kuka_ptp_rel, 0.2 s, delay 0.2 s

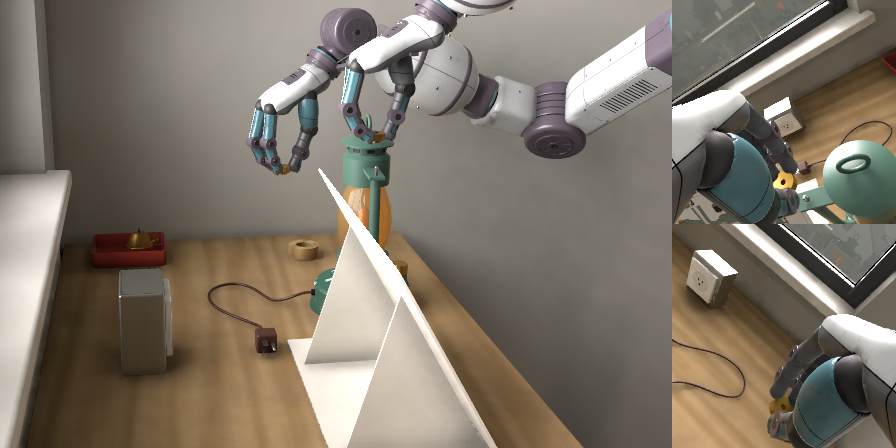R joints 41 47 -7 98 57 -75 -7, 727 -441 203, 5 2 -100, 94 34 5, 15, tips 22 39 153, 34 75 154, 9 75 154. L joints 116 5 -99 104 63 -94 114, 604 -210 312, 0 0 -100, -97 -24 0, 15, tips 21 -40 153, 34 -75 154, 9 -76 154. Torso joints 525. Base. Camera 823 1136 598, -11 -95 -30, -99 11 3

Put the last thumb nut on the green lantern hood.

R: PTP_REL {A1 0.25, A2 -0.15, A3 -0.21, A4 -0.42, A5 -0.06, A6 0.03, A7 -0.17}
R: GRIP(0.2)
L: PTP_REL {A1 -0.34, A2 -0.14, A3 -0.23, A4 -0.23, A5 -0.25, A6 0.18, A7 0.02}
L: GRIP(0.0)
